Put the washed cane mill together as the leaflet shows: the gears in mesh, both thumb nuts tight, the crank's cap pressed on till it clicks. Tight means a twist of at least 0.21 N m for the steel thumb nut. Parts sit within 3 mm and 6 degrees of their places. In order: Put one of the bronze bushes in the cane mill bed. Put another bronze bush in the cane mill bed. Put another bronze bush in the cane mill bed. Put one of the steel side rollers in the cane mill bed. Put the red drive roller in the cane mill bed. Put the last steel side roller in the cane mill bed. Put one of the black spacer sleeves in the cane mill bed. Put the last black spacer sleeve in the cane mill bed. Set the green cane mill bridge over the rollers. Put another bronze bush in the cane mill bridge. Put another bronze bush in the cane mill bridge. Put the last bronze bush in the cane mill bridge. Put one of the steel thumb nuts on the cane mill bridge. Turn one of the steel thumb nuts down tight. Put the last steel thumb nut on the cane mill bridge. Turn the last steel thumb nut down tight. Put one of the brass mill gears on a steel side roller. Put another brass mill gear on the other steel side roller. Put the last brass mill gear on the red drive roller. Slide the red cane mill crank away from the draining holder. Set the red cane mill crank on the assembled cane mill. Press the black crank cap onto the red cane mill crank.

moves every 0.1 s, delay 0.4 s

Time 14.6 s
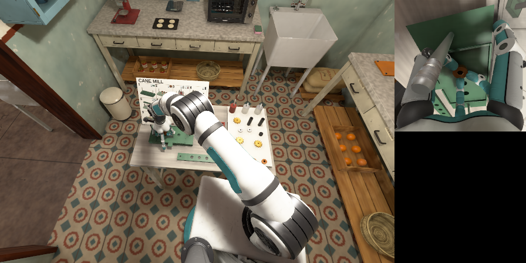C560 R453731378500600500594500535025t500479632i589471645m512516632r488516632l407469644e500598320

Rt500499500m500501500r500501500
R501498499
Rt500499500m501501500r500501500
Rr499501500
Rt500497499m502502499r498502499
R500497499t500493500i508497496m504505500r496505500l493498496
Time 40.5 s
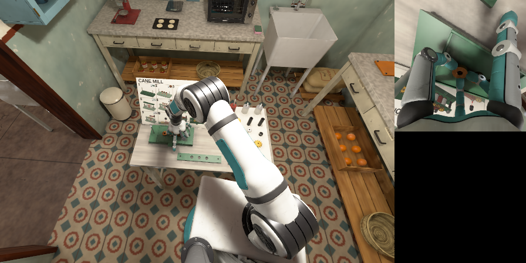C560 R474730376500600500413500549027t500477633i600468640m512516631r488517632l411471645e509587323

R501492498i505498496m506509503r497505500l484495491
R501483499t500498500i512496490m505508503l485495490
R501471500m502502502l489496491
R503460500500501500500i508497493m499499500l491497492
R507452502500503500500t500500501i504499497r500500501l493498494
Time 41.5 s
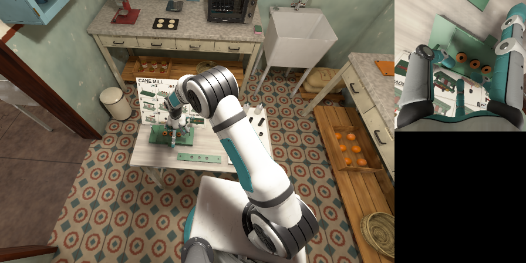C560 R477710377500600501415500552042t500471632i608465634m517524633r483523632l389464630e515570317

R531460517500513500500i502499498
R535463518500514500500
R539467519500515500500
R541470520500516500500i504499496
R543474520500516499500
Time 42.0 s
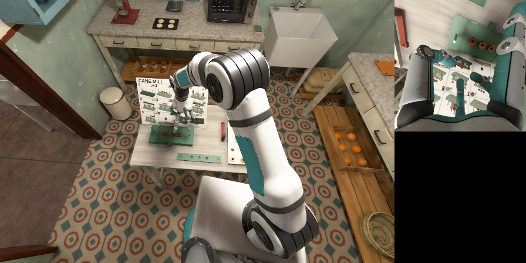C560 R489684385500600500426500567041t500472633i609465633m517524633r484523633l388463629e526558312

R544478519500515499500
R546482520500515500500
R548485519500516500500
R549488518500515500500
R550491518500513499500
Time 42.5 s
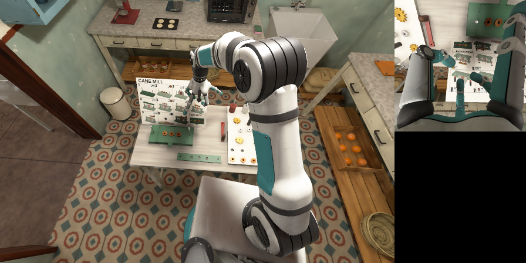C560 R513667397500600500452500588041t500472633i609465633m517524633r484523633l388463629e538553312

R551496517500512499500
R551499516501511500500
R551502514501510500500
R551505513500508499500
R551510512500505499500
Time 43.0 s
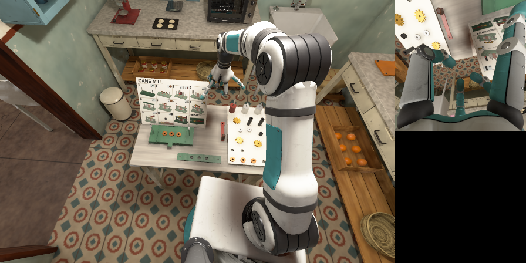C560 R537661407500600500475500597041t500472633i609465633m517524633r484523633l388463629e549555317

R551514511501503500500
R550518509
R548521508
R545526506
R543531504
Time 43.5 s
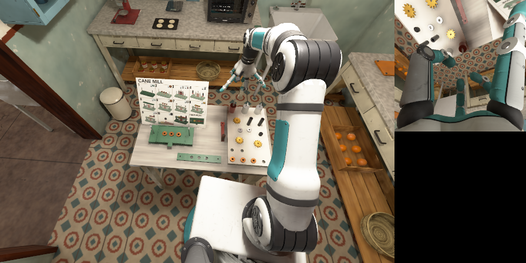C560 R566665416500600500490500599041t500472633i609465633m517524633r484523633l388463629e561563323

R539535503
R535539502
R529544500
R523546499
R516545499
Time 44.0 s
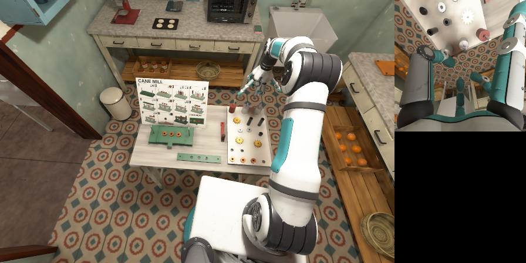C560 R593682420500600500490500600041t500472633i609465633m517524633r484523633l388463629e572576330

R509541499
R505531499
R502520499
R501509498
hold
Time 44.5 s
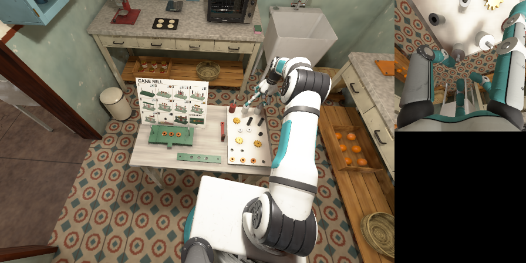C560 R603705421500600500490500600041t500472633i609465633m517524633r484523633l388463629e578594335

hold
R500499499
hold
hold
hold
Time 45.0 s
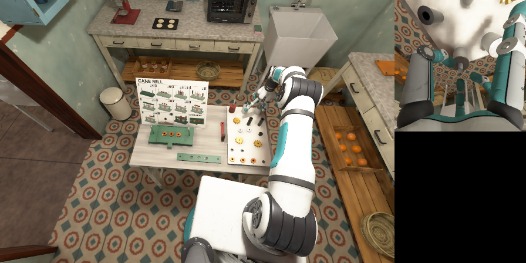C560 R604713420500600500490500600041t500472633i609465633m517524633r484523633l388463629e579598336

R500499499
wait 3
R500499498
hold
R500499499
hold
hold
R500506498t500498500m501501500r499501500
R500514497t500495501m503503501r497504501
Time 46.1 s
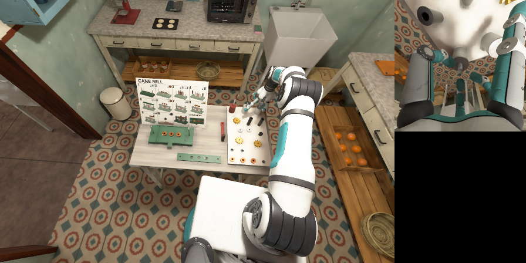C560 R604713421500600500490500600041t500472633i609465633m517524633r484523633l388463629e579598336

R500518497500501500500t500495502m503504502r497504502
R500517498t500496502
R500513498500500500500
R500508499
R500504499m500500501r499501500
hold
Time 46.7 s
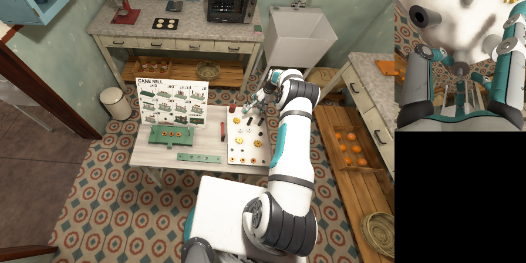C560 R604720420500600500491500600050t500467634i609465633m519526634r481526634l388463629e579603337

hold
hold
Rt500504498m498497498r502497498
Rt500506498r503496498
Rt500505498m498497498r503496498
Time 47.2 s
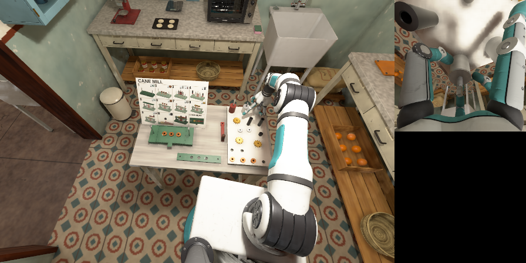C560 R604723420500600500491500600052t500466635i609465633m520527635r480528635l388463629e579606337

Rm498497499r502497499
Rm497496499r503496499
Rm497495500r503496500
Rt500501500m497496500r501498500
Rt500503500m500500499r500501500
Rt500504498m498498498r502498498
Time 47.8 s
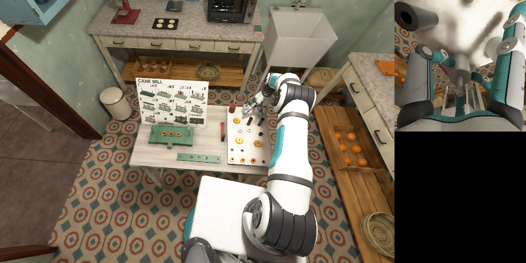C560 R604723420500600500491500600040t500471633i609465633m516522633r484523633l388463629e579606337

Rt500508496i501499499m496494496r505494496l502501502
Rt500511493i498500502m493490493r507490493l504502504
Rt500512493i495501504m492489493r508489493l506502505
Ri494502505l506502505
Ri494502504l506502505
Ri496502503l506502505
Ri496501503l506502504
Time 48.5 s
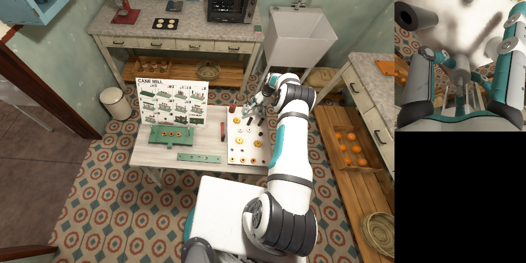C560 R604724420500600500491500600036t500474632i607465634m515521632r485521632l391465632e579606337

Rt500512492i494502504l506502504
Ri496501503l506502504
Ri499500501l507502504
Ri500500499l507502504
Ri502500499l507502504
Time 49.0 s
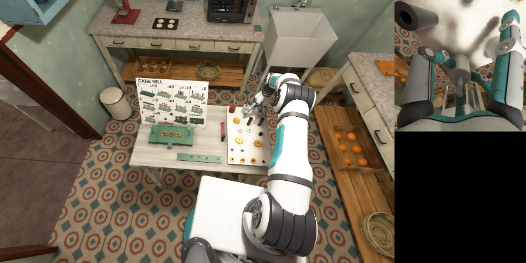C560 R604724420500600500491500600036t500474633i600468640m515520633r485521632l400468639e579606337

hold
hold
R501494498
R501488498
R500481500
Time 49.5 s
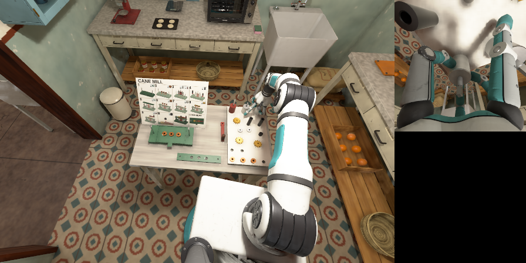C560 R604724420500600500491500600036t500474632i598468641m515520633r485521632l409470645e579606337

R500476499
R499471498
R497470497
R487473491500499500500
R476477484
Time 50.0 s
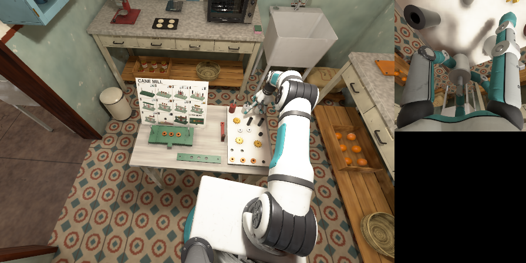C560 R604718420500600500491500600036t500474633i599468641m515520633r485521633l410471645e579600336

R466479480500498500500
R462481479
R460484478499498500500
R460486479
R459488479500498501500
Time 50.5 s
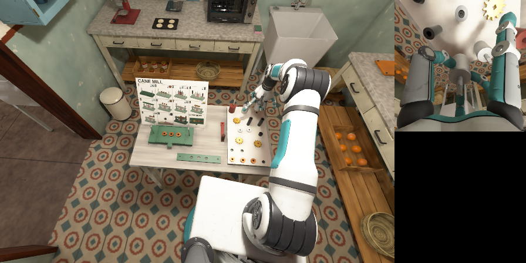C560 R591704413500600501489499599036t500474633i599468641m515520633r485521633l410471645e574583332

R459488480500498501500
R458489481499498500500
R458489481499498500500
R458491482500498501500
R457491483500498501500
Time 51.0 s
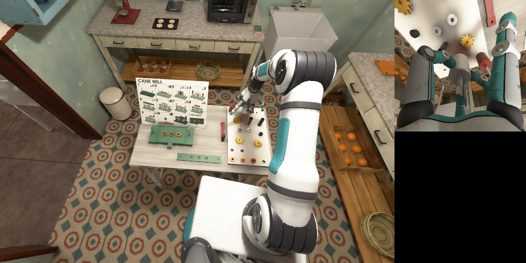C560 R571699403500600500486500599036t500474633i599468641m515520633r485521633l410471645e562568326

R457492483500497500500m492491493r508491493l501500500
R457492484500497500500
R456493485
R456493486500498501500
R456494487500497501500
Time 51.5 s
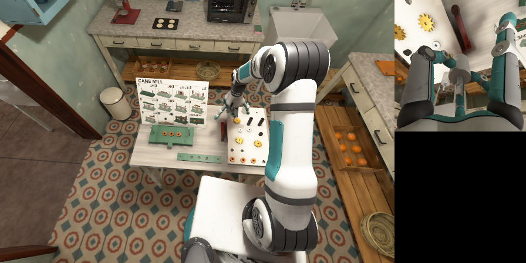C560 R547695394501600500481500598036t500474633i599468641m515520633r485521633l410471645e550560321

R456495487
R455496488500498500500
R455496489500497500500
R455497490
R455498491500498501500
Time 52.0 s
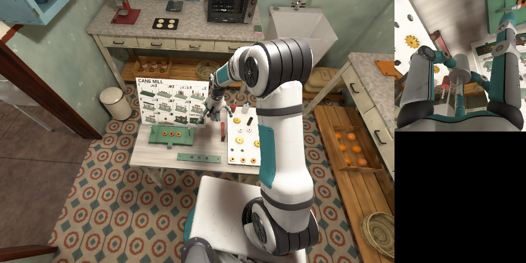C560 R519693386501600500477500597036t500474633i599468641m515520633r485521633l411471645e539557317

R455499492500497501500
R455501492
R454502494500498501500
R455504495500497500500
R455506497500497500500
